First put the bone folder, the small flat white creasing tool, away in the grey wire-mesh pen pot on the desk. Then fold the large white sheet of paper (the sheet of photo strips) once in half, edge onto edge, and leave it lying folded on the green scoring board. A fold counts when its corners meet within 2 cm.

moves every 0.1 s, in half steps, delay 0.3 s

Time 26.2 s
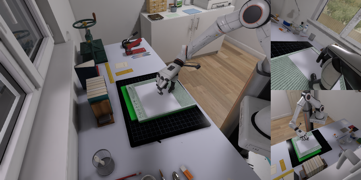C544 R536674417479594473424467444032t523530660i522604662m509562606r486557594l469556585e611551396

Rt499498501
Rt499497501
R502502498500498500500
R514502502
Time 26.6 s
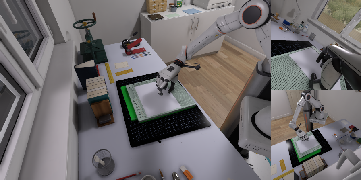C544 R536675417479594474424468444031t523531659i522604662m509562606r486557594l469556585e611551396

R529502508t499496502
R549500514
R562500520
R566502520t500495502
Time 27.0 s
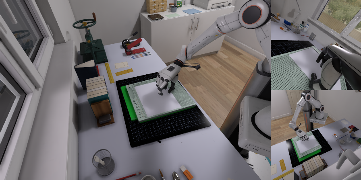C544 R538675418480594474424468443031t522531659i522604662m509562606r486557594l469556585e613551396

R566504520
R562504518
R556502517t500495501
R543496511
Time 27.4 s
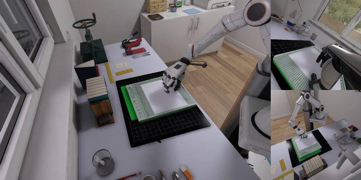C544 R550674423479594474424467443032t521530660i522604662m509562606r486557594l469556585e619550398

R529488508
R526490517t501497501
R530498532t501502500
R524516535t500503499
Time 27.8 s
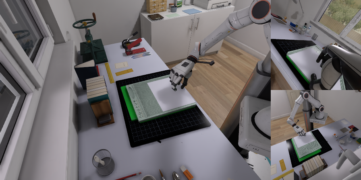C544 R561674426479594474424467443036t521526661i522604662m509562606r486557594l469556585e623549399

R511532528t500503499
R497536512
R488526498
R489514495
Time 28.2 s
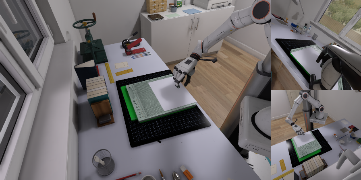C544 R566675433479594474424467443034t522528661i522604662m509562606r486557594l469556585e625554404

hold
hold
R502506498500500500500t500501497i500499497
R502510496500500502500t501505494i501496495
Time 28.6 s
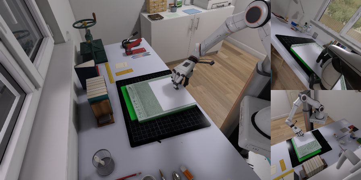C544 R564680434479594473425467443033t522529661i522604661m509562606r486557594l469556585e623556406

R504508497i501495496
R506504497i501494498
R508500499t501502500
R508500497t501502500i501495500
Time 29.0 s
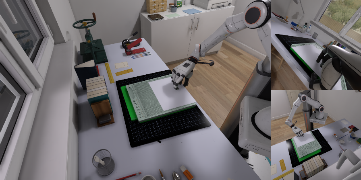C544 R564681434478594473425466443028t523533655i523601657m509562606r486557594l469556585e623557407

R506498497i500495500
R506498497500500500500t500504499i500495500
R508498497t500505500i500495500
R506498497i500495500
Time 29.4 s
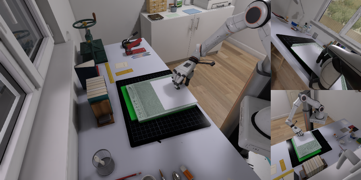C544 R565681434478594473425466443023t524535655i524596656m509562606r486557594l469556585e624556407

R504498497t500503500
R504496497t500502500i500495500
R506496497t500503500
Rt500503500i500495500
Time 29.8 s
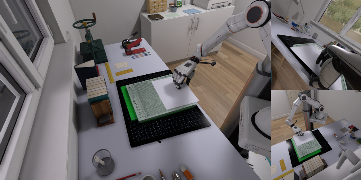C544 R566680433478594473425466444016t524540655i524592656m509562606r486557594l469556585e625556406

R502498498t500504500i500495500
R502498498
Rt500504500i500495500
R500498498i500495500
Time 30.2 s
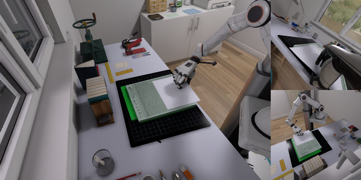C544 R567680433478594473425466444009t524544655i525587656m509562606r486557594l469556585e625556406

R499488494t500504500
R495478489t500504500i500495500
R489470489t500504500i500495500
R483468488t500504500i501495500
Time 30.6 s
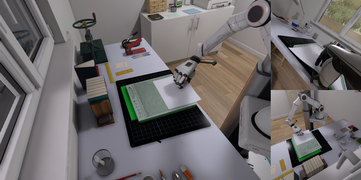C544 R567679433478594473425466444003t524548655i526581657m509562606r486557594l469556585e625555406

R475468489500502500500t500504500i501495500
R467470490500506498500t500504499i501495499
R455472488501514496500t500505500i500495499
R444476483502522496500t500505500i500496499
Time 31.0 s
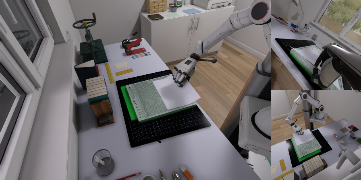C544 R564673431478594473425466444000t524552655i526577657m509562605r486557594l469556585e625552403

R436482480505526495500
R432488477507524491500t501502498i501497498l501500499
R429492475507520491500t501505497i501494497m500500497r500500497l501500497
R429492475507518489500t501508496i501492495m500499495r500500496l501500496
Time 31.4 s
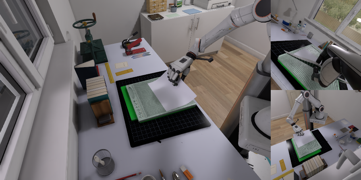C544 R552668428479595477416470455000t524555656i526575658m509562605r486557594l469556585e622545394

R432494477510512485500t501508496i501492495r500500496
R436494478512506483500m500500495r500500496l501501496
R436492478513502477500m500500495r500500496
R440490480513502473500r500500496l501501497
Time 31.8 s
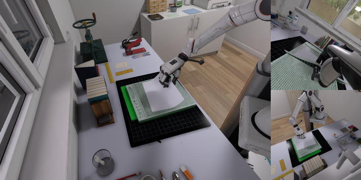C544 R537667424487598484408482464000t524555655i526574657m509562601r486557590l470556581e617542386

R444488483513500473500m500500496r500501496l500501497
R454488484513500477500m500500496r500501496l500501497
R473490491508500487500m500500496r499501496l500501497
Rm500500496r499501497l500501497
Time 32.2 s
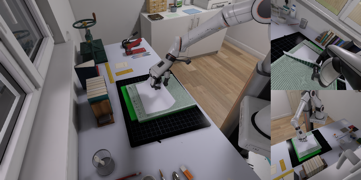C544 R525666421507599492407503464000t524555655i527574657m510562596r486557585l470557577e609542381

Rm499501497r499501497
Rr500502498l500501498
Rm500502498
Rr500502499
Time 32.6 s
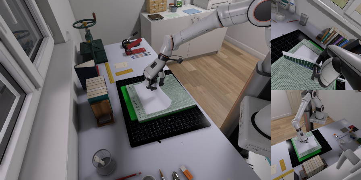C544 R522665420513599495407510464000t524555655i527574657m509562591r486558581l469559573e607543379

Rr499502499
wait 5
R489500495502500498500
R477500491502500496500t500502499i500498499m500499503r500499502l501499502
R471500488502500496500t499488503i498514503m500495506r501496505l500499504
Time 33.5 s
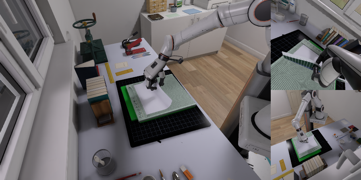C544 R522665420513599495407510464000t524555655i527574657m510564589r485561579l469560572e607543379

R473500489502500496500t497476505i496524504m499498513r500498508l502495508
R477500489t497476505m499500508r500498511l501497509
R479504489i498517502m500501509r500499509
R479508491500500500500t500495501m500501506l500501504
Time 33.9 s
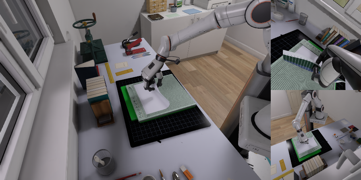C544 R517665418515599496407513465001t523549656i525582659m510561594r486558583l469558575e603544379

R479508491r500500502l500500502
R481508492500500502500t500499500
R481510490499500506500
R481510492499500508500t501500500
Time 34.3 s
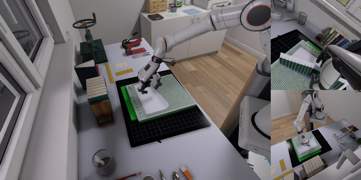C544 R512667417517599497408514465032t521529660i522603662m509562605r486557593l470556584e600547379

R483512492497500510500
R485514492497500512500
R487514494496500514500
R487512494494500513500
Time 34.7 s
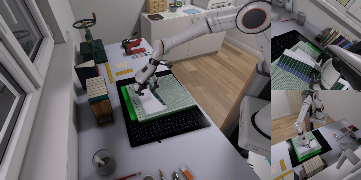C544 R508669415513599496407511464033t522529661i522604662m509562606r486557594l469555584e598549380

R489510495494500515500
R489508493494500515500
R493504493494502515500
R496502498
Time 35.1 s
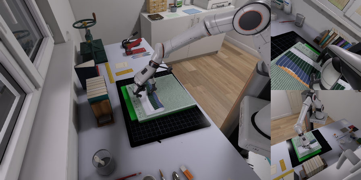C544 R504672414505600492407502464033t522529661i522604662m509562606r486557594l469555584e597550381

R500498500499500504500
R500498498
hold
hold
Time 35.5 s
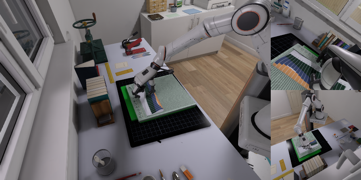C544 R502674413496599489407492465033t522529661i522604662m509562606r486557594l469555584e598551383

R500498498
hold
hold
R493502493500500502500
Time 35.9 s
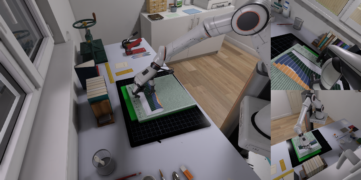C544 R502674413495599489407492464033t522529661i522604662m509562606r486557594l469555584e598551383

R485504490497502506500
R483508490497502510500
R489510493497500512500
R499508494494500519500
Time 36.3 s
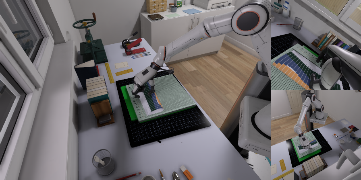C544 R501674413495599489407491464033t522529661i522604662m509562606r486557594l469555584e597551383

R506502499491500527500
R510496501488500531500
R508494501488500531500
R508494501488500533500
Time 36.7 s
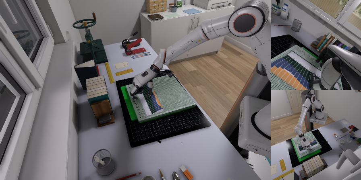C544 R498675411483597484409478466033t522529660i522604662m509562606r486557594l469555584e597553385

R508496501488500531500
R506498501492500519500t500499500
R502498498495500505500t499499500
R502486496501500492500
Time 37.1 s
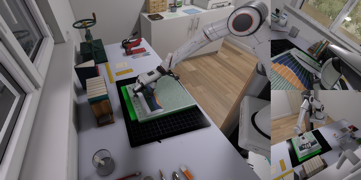C544 R499673411461589477416455468032t522530660i522604662m509562606r486557594l469555584e599556391

R506470497504500484500t499499500
R522462499506500485500
R538468499506498485500
R542474499505498489500
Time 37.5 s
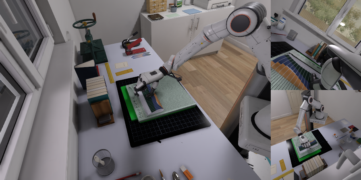C544 R499672411459588476417453469033t522529660i522604662m509562606r486557594l469555584e600555391

R536480501503500490500
R522490501
R508496499
hold
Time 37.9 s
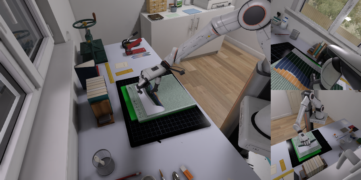C544 R507665412469593480413464467033t522529660i522604662m509562606r486557594l469555584e606546385

hold
hold
hold
hold
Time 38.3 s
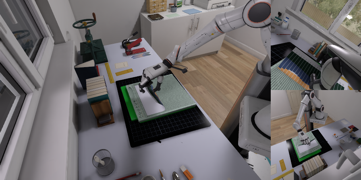C544 R509664412470593480412465467033t522529660i522604662m509562606r486557594l469555584e607546384

hold
hold
hold
R496512499497498510500
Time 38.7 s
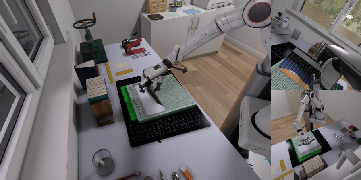C544 R509664412471593480412465467033t522529660i522604662m509562606r486557594l469555584e607546384

R492524503493498521500
R492532503491500521500
R494528501494500513500
R496526499497500508500
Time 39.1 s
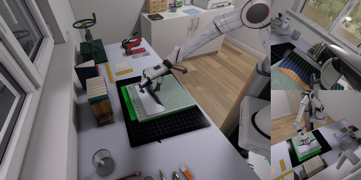C544 R508666412466592478414461467033t522529660i522604662m509562606r486557594l469555584e606547386

R496522498497500506500
R498514498
R500502498
R502484496503500494500
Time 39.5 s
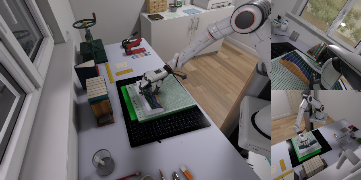C544 R506672413457587474419451469033t522528660i522604662m509562606r486557594l469555584e602555393

R507466493505500489500
R514460486508500485500
R521466480508500483500
R514480486505500489500
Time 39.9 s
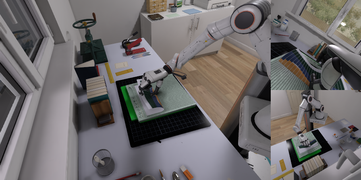C544 R506669412461589476417455468033t522529660i522604662m509562606r486557594l469555584e604552390

hold
hold
hold
R502498498500500500500
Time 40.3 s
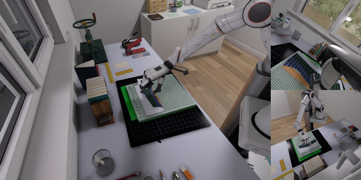C544 R510665410468593479413463467033t522529660i522604662m509562606r486557594l469555584e607546385

hold
hold
R517504474500500498500
R532512454501500496500
R532522452501500496500
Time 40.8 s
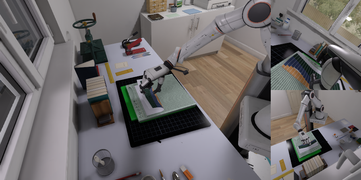C544 R510665410468593479413463467033t522529660i522604662m509562606r486557594l469555584e607546385

R523530465501500496500
R509534479
R499534490
R496520498
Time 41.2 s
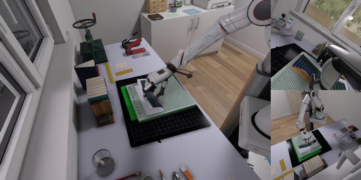C544 R515669402471593479412465467033t522529660i522604662m509562606r486557594l469555584e608543382

R500502498
R505480495t500499501
R510460487
R519462458
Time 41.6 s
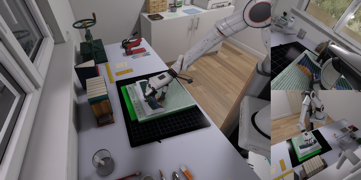C544 R515674401472594479412466467032t522530659i522604662m509562606r486557594l469555584e606545383

R527482431
R521506432
R512518449
R502528472
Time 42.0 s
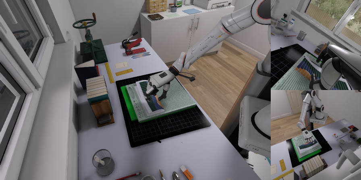C544 R517668397471594479412466467033t522529660i522604662m509562606r486557594l469555584e610541378

R497532490
R496522498
R500502500
R503478504
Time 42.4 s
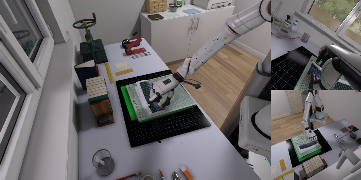C544 R520673386471594480412466467033t522529660i522604662m509562606r486557594l469555584e609540376

R502458516
R491464551
R477482586
R471496603
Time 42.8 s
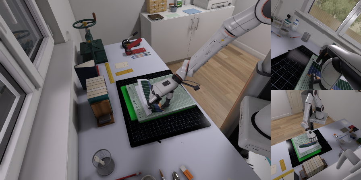C544 R520671387471594479412466467033t522529660i522604662m509562606r486557594l469555584e611538375

R470498607
R470498607
R471498603
R473506583502502500500
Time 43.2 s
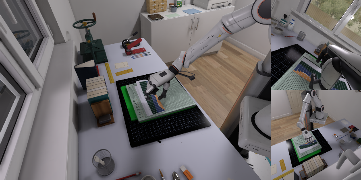C544 R515668406472594479412466466033t522529660i522604662m509562606r486557594l469555584e608545384

R478516560
R484528530
R489532507
R495522495
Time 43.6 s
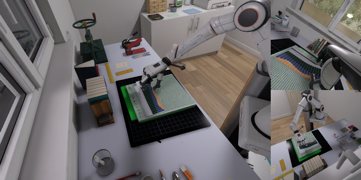C544 R509669426472594478412466466033t522529660i522604662m509562606r486557594l469555584e604555395

R499502496
R504480501
R503460508
R495462540
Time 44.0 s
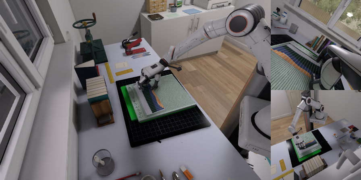C544 R507674429472594479412466467032t522529660i522604662m509562606r486557594l469555584e602559396

R484482566
R482506564
R484518544
R487528521
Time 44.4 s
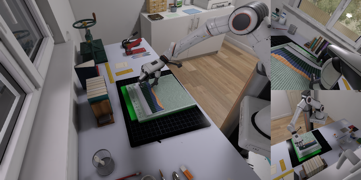C544 R507668433471594480412466467033t522529660i522604662m509562606r486557594l469555584e603557396

R492530503
R497520496
hold
hold
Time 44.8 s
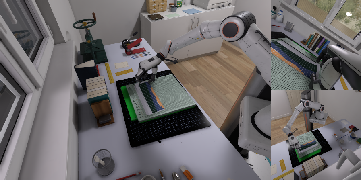C544 R503672443472594479412466467033t522529660i522604662m509562606r486557594l469555584e601567403

Rt500498501
R502488496
R504464499t500497501
R515440496t500499500
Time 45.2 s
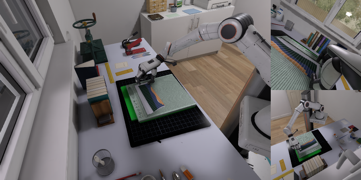C544 R503675443472594479412466467032t522530660i522604662m509562606r486557594l469555584e600568403

R530426490500500498500
R547422482501500496500
R561422478503500494500
R572424473503500494500
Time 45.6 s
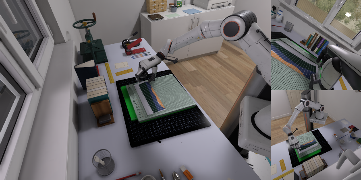C544 R505666443472594480412466467034t522528661i522604662m509562606r486557594l469555584e604561400

R572424471501498494500
R564434474499498492500
R549448480
R530468486499498494500
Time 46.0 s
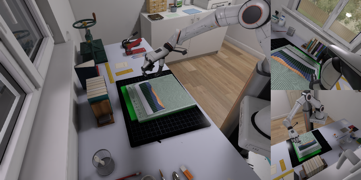C544 R518650438474595482411469467033t522528660i522604662m509562606r486557594l469555584e614545390

R515486494
R504496497
hold
hold
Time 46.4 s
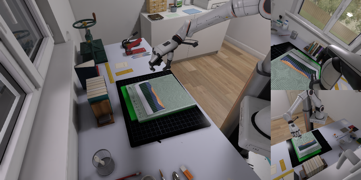C544 R527641435477596483410472467034t522528660i522604662m509562606r486557594l469555584e619540385

hold
hold
R501496496
hold
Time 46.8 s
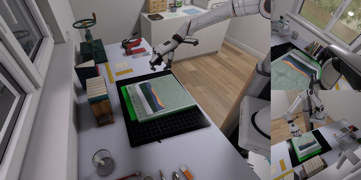C544 R528640435478596482410473466034t522528660i522604662m509562606r486557594l469555584e619540385

hold
hold
R481518504500500502500
R460540511499500504500
R443558519499500506500
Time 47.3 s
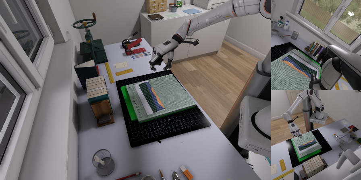C544 R527640435478596482410473466034t522528660i522604662m509562606r486557594l469555584e619540385

R437562520499500506500
R435564520499500506500
R435564522501502508500
R439564519501502508500
